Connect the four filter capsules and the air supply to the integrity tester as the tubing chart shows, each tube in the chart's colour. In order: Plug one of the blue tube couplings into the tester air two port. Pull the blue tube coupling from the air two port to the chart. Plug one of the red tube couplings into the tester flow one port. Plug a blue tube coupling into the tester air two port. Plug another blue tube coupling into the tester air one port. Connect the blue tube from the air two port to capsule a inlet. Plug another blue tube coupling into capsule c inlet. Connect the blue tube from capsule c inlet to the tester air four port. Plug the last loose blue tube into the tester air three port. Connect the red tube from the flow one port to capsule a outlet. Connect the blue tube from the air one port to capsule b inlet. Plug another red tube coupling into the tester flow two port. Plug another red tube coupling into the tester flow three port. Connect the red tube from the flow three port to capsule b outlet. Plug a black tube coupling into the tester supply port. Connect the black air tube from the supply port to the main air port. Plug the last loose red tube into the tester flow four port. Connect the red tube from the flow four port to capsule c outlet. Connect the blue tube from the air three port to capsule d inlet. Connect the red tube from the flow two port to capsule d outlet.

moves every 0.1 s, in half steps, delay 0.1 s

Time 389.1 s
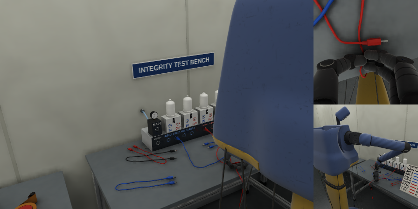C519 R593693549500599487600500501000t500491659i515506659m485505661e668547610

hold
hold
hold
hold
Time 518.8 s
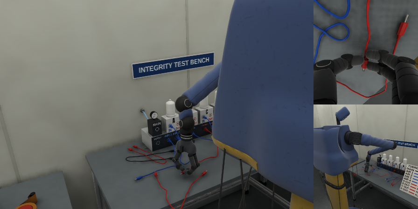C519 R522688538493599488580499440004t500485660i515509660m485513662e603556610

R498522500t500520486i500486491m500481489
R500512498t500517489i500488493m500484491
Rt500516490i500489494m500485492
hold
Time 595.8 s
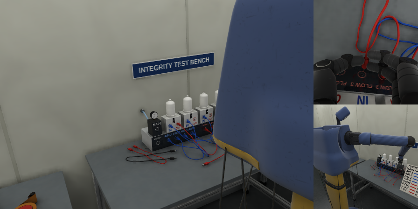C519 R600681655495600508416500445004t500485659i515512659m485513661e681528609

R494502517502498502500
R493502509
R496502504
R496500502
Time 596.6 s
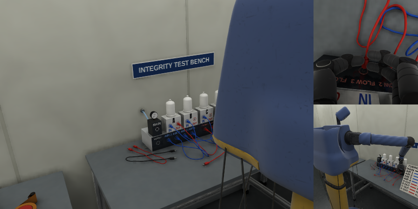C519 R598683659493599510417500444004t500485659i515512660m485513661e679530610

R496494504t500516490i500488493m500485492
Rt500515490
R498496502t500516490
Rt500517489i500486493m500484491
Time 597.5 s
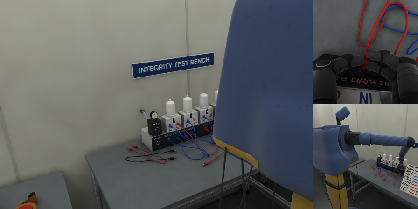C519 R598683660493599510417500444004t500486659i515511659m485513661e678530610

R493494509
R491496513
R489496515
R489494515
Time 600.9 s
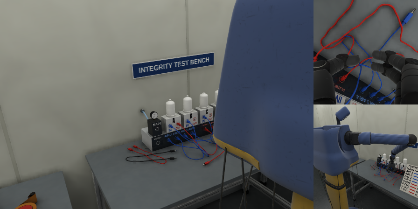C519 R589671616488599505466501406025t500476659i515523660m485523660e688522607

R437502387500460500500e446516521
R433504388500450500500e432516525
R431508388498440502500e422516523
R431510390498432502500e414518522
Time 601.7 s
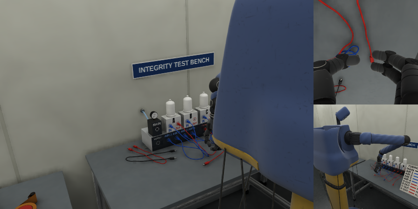C519 R562675572488599494545500411025t500476659i515523660m485523660e656530616

R469502453500468502500e452510505
R486500475500484500500e478506502
Re496502500
hold
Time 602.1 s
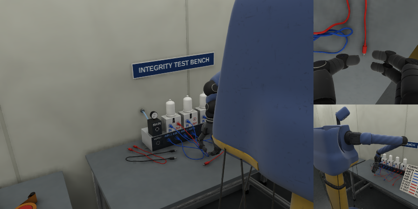C519 R557676564489599492562500422025t500476659i515523660m485523660e646534617

hold
R498520498
R496544498
R498560498
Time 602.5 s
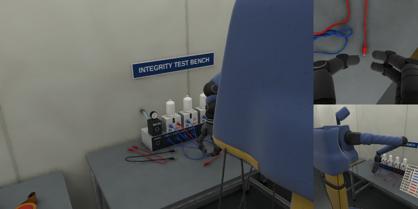C519 R557679564489599492562500422025t500476659i515523660m485523660e645535617

R498560500e493536495
R498550500
R500536498
R500522498500502502500
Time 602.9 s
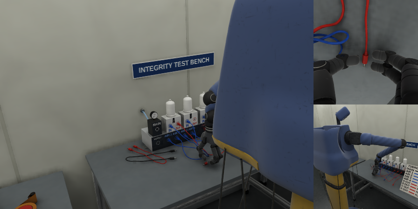C519 R556691564490599491562500422025t500476659i515523660m485523660e642542616

R500514496
R500506498
hold
hold
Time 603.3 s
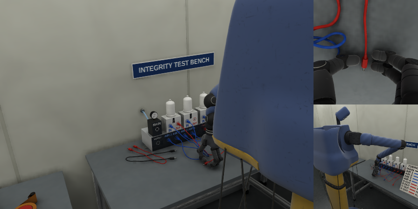C519 R556693564489599491561500421024t500476659i515522659m485523660e642545615

R500498500i500501502
hold
R502498500
R502500500i500501502
hold
R500500498
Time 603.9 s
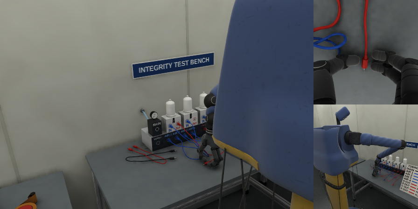C519 R557693564489599491561500421024t500476659i515522659m485523660e643545615

hold
Ri500502503
Rt500505500i500497502m500496500
Ri500496501m500495500
Rt500505500i500496501m500495500
Rt500504500i500496501m500495500
Ri500496501m500495500
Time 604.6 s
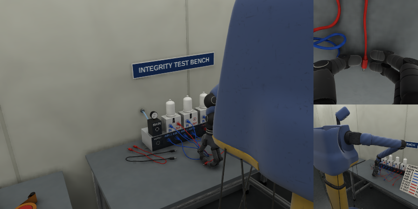C519 R557693564489599491561500421016t500480659i515518659m485518660e643545615

R498500498t500503500i500496501m500495500
Rt500504500i500496501m500495500
Rt500499500i500496501m500501500
Ri500500501m500501500
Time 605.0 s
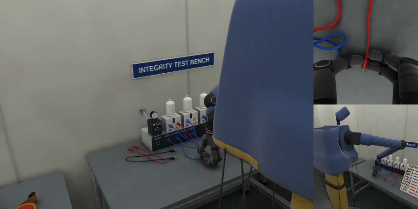C519 R557693564489599491561500421008t500483659i515513659m485514660e643545615

Rt500507496i500496498m500493497
Rt500515491i500491495m500487494
Rt500520488i500486493m500483491
Ri500486493
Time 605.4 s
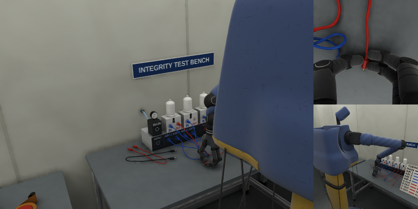C519 R557693564489599491561500421006t500485658i515512659m485513660e643545615

Rm500484491
Rt500518488
Ri500486493m500483491
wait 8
R502472500500502500500
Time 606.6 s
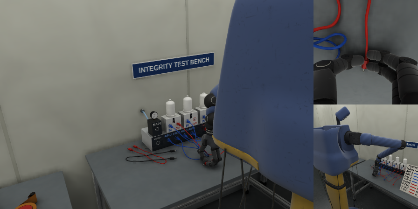C519 R556693564489599491561500421004t500485658i515511659m485513660e643545615

R505442506500508500500e525462506
R519414526502526498500e549444505
R532400545502544498500e574438499
R544394558500558498500e592436491
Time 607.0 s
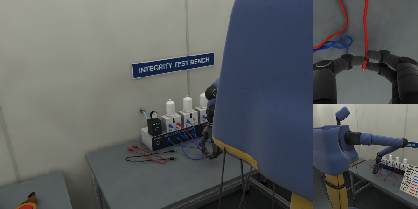C519 R559681569488599494551500414004t500485658i515511659m485513660e648539616

R549396568500566496500e591432489
R541404576500572496500
R528414586499578494500
R513430593499582494500
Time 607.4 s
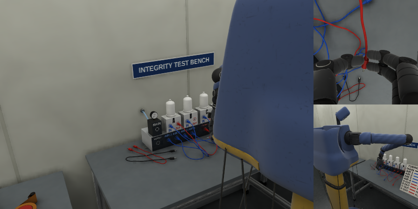C519 R568660584487599499505500400004t500485658i515511659m485513660e667525614

R495448599499584494500e506468499
R477470601499584494500e479480508
R463484602499582494500e455494512
R459498596498574496500e451502513
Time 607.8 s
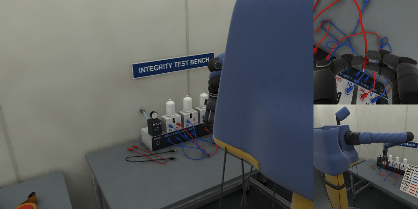C519 R566651605492600504447499415004t500485658i515511659m485513660e669519614

R458508588500562496500
R463512576500544498500
R467518559502524500500
R474518547502510500500
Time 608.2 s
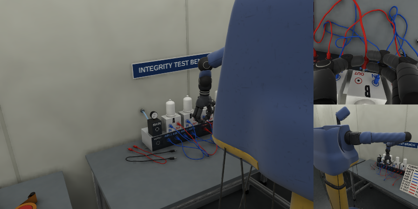C519 R558654623496600505418499443004t500485658i515511659m485513660e659520616

R481518534
R488510517502500500500t500518489i500487493m500484491
R494502505t500515491i500490495m500486493
Rt500514492m500487494
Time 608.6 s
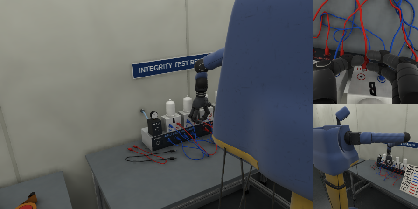C519 R555657630496600505417500445004t500485658i515511659m485513660e653523617

hold
Rm500487493
R498496504502500502500
R495498513504500502500
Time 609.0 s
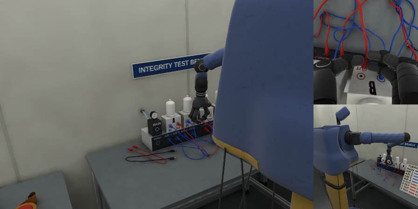C519 R555657630496600506417500445004t500485659i515511659m485512661e653523617

R494498517504500502500e498500500
R494498517504500502500e496500500
R495498513e498502500
R497500506e500506500
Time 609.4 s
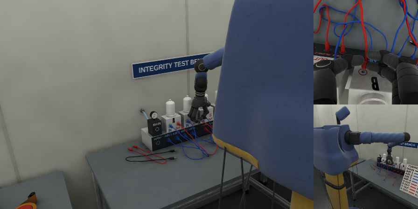C519 R553657634495600508417500445004t500485659i515511660m485512661e653522617

R496500504e498506500
R496502502e498506500
R496502502e498506500
R496500502e498504500
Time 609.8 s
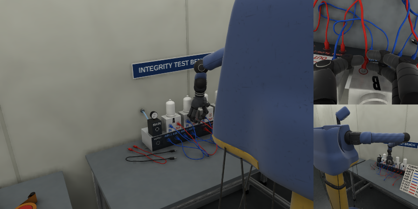C519 R553658635495600508417500445004t500485659i515511660m485512661e652523617

R496498502e498502500
R498496502e500502500
R498496502e500502500
R496496502t500516490i500488493m500485492e500502500
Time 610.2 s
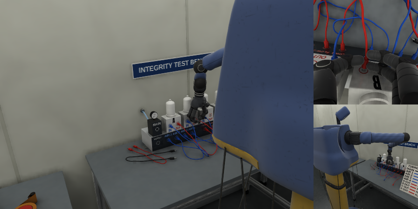C519 R552659636495599509417500445004t500485659i515511660m485513661e652523617

R496496502t500518489i500487493m500484491e498502500
Rt500520487i500485491m500482490e498500500
hold
hold
R496496502
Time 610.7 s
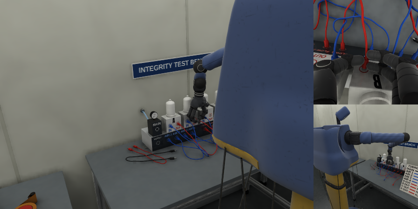C519 R552659637495599509417500445004t500485659i515511659m485513661e651523617

R495496507
R493496509
R491496511500500502500
R489496513
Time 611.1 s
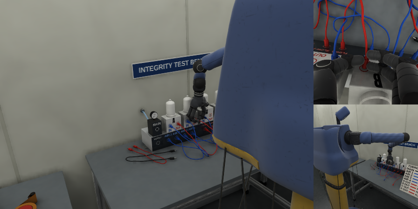C519 R552659638495600508417500445004t500486659i515511659m485513661e651523617

R489496513
R491494511
hold
R491494511
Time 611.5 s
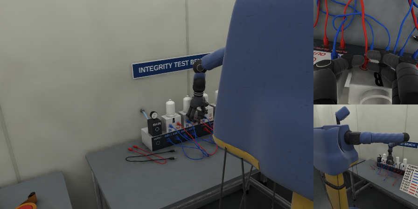C519 R551659638494599508417500445004t500486659i515511660m485513661e650523617

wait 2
R496494500
R501494490
R503494488
hold
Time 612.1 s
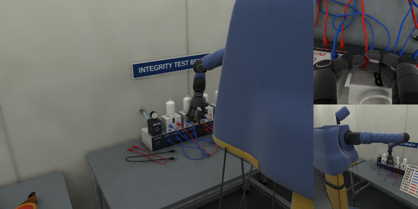C519 R551659638494599509417500445004t500486659i515511659m485513661e651524617

hold
R501494492t500518488i500487492m500484490
Rt500508494i500496497m500493495
R499496494t500497499i500506500m500504498
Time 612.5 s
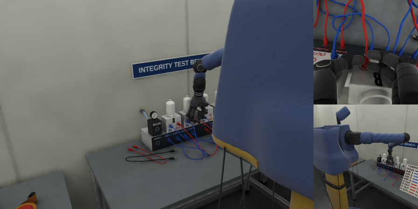C519 R551659638494599509417500445004t500485659i515511659m485513661e651523617

Rt500493500i500509500m500507499
Rt500493500i500509500m500508499
hold
Rt500498500i500502501m500502501
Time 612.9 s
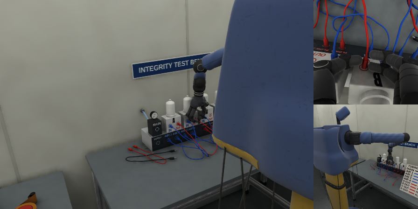C519 R551658638494599508417500445016t500480659i515518660m485518660e651523617

Rm500500501
R500492496t500498500i500502500m500502500e496496500
R503468488500496500500m500502500e504482502
R502444478500488500500e514470499
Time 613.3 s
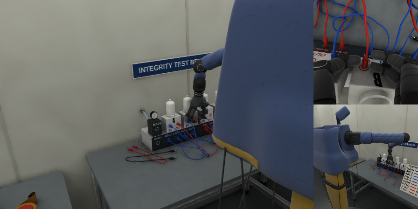C519 R551658638494599508417500445021t500477659i515521660m485521660e651523617

R496448460500462500500e514476499
R483460447500434500500e498474502
R478484438500418498500e488486503
R473486444500414500500e484486503
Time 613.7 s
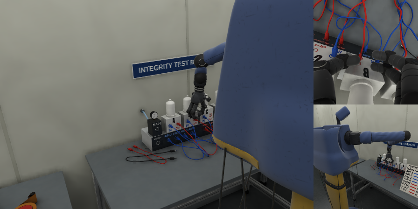C519 R550650630492599507434500425024t500476659i515522660m485522660e654517617

R471492445500414500500e480486504
R472498442500414500500e476490504
R472496440500414500500e466492503
R471494445500414500500e460488504
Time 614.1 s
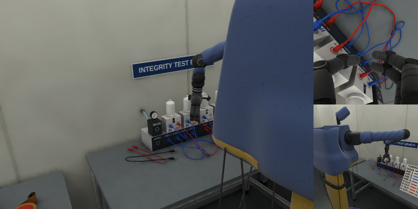C519 R545648619490599501491500400024t500476659i515522660m485522660e649513618

R467498447500414500500e454488504
R463500451498414502500e446486503
R461506453498414500500
R458506456498414502500
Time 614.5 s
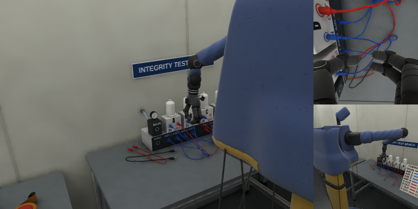C519 R538649608491599495551500414024t500476659i515522660m485522660e639510619

R456512456498412502500
R454510458500412502500e417486498
R454510458500414500500
R454510458500416500500
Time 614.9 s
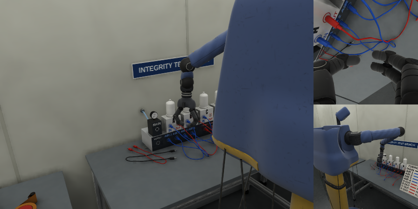C519 R529651600495599489592500461024t500476659i515522660m485522660e624507619

R454512458498414500500
R452510460498414500500
R452510458500414500500e410506482
R454510458500414500500e414512480
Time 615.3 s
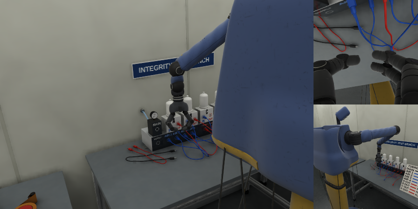C519 R520654591503599488597500523024t500476659i515522660m485522660e603505616

R454512456498414500500
R454514460500414500500e409500472
R458526464500414500500e417526472
R465542471500414500500e423534471
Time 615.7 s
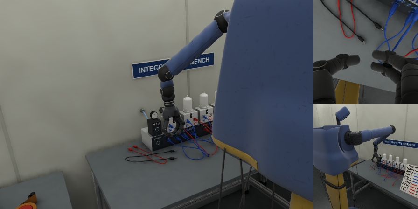C519 R510657583510599491565500576024t500476659i515522660m485522660e585505611

R474560482500418500500e427532471
R483568492502428500500
R490562497502444500500
R496546500502462502500
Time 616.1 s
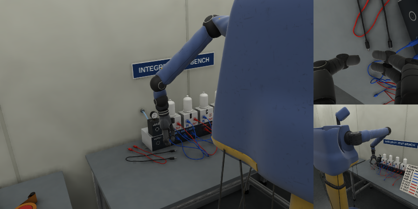C519 R504669580514599498513500599024t500476659i515522660m485522660e569511605

R500524500500480502500
hold
hold
hold
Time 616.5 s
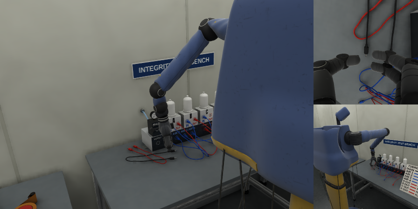C519 R504676580514599500494500600024t500476659i515522660m485522660e565514603

R500520498500498500500
R502544498500494500500
R504560500500494500500
R502558500502494500500
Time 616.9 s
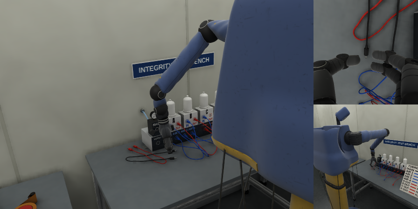C519 R504680580514599501492501600024t500476659i515522660m485522660e564517602

R502550500
R502538496
R502524498500500502500
R500514498
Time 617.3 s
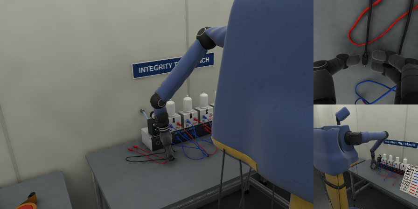C519 R505691581515599501490500599024t500476659i515522660m485522660e562525600

hold
R500500496
hold
hold
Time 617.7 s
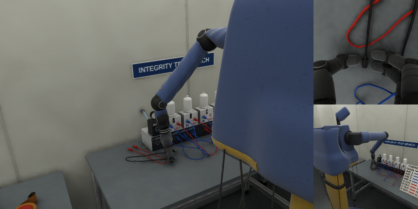C519 R505693581514599501490500599024t500476659i515522659m485522660e562527600

Rt500505500i500497501m500496500
Rt500506500i500496501m500495500
Ri500496501m500495500
Rt500504500i500496501m500495500
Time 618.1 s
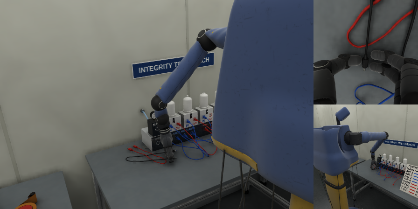C519 R505693581514599501490500599016t500481659i515519660m485519660e562527601

Ri500495500m500495500
Rt500503500i500495500m500495500
Rt500498500i500495501m500500499
Ri500496500
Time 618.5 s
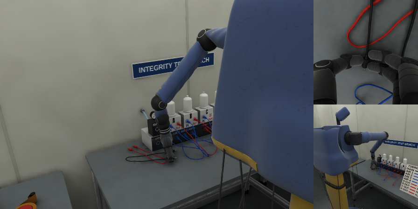C519 R505693581514599501490500599009t500483659i515514660m485515661e562527601

Rt500500499i500501500m500499499
Rt500508496i500496498m500493498
Rt500515492i500491495m500488495
Rt500519488i500486492m500484492
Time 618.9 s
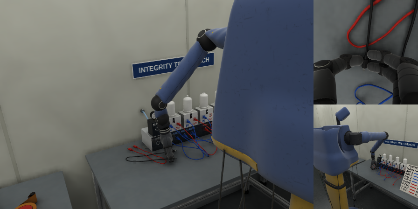C519 R505693581514599501490500599007t500484658i515512659m485513660e562527600

Rt500518489i500486492
Ri500486492m500484491
Rt500518488
Ri500486492m500483491
